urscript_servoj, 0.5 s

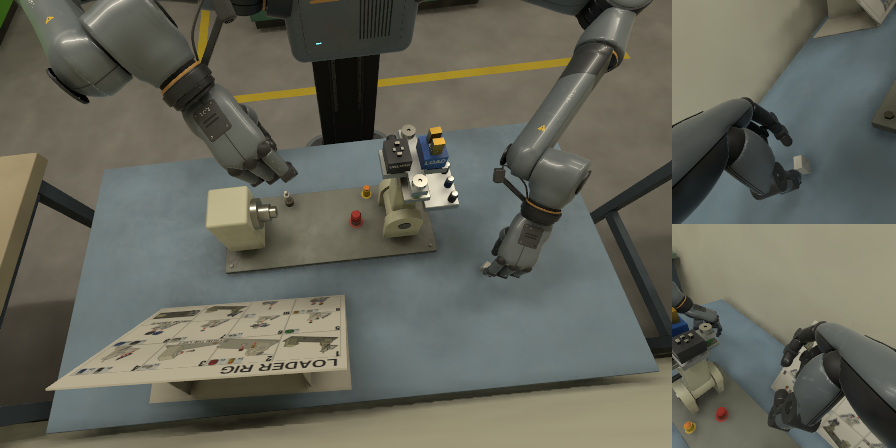R joints 93 97 -76 109 -58 55 -162, 505 -152 347, -13 35 -93, 94 34 0, 17, tips 17 23 107, 26 69 109, 6 44 75, -13 40 66. L joints 51 77 -67 108 65 -36 27, 619 246 58, 3 -3 -100, -89 45 -4, 19, tips 17 -22 123, 26 -70 125, 6 -44 75, -13 -40 67. Torso joints 555. Base. Camera 792 -74 752, -40 -1 -92, 10 99 -5
servoj([1.6204, 1.6865, -1.3340, 1.8959, -1.0200, 0.9649, -2.8335]) # right
rq_move(210) # right
set_thumb([0.017, 0.023, 0.107]) # right
set_index([0.026, 0.069, 0.109]) # right
set_middle([0.006, 0.044, 0.075]) # right
set_ring([-0.013, 0.040, 0.066]) # right
servoj([0.8972, 1.3431, -1.1681, 1.8904, 1.1296, -0.6318, 0.4636]) # left
rq_move(205) # left
set_thumb([0.017, -0.022, 0.123]) # left
set_index([0.026, -0.070, 0.125]) # left
set_middle([0.006, -0.044, 0.075]) # left
set_ring([-0.013, -0.040, 0.067]) # left
set_torso([0.555])
set_base([0.000, 0.000, 0.0000])

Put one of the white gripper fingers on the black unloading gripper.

rq_move(211) # right
set_middle([0.006, 0.044, 0.074]) # right
set_ring([-0.013, 0.040, 0.067]) # right
servoj([0.8706, 1.3144, -1.1718, 1.8712, 1.0554, -0.6261, 0.5290]) # left
set_thumb([0.017, -0.021, 0.123]) # left
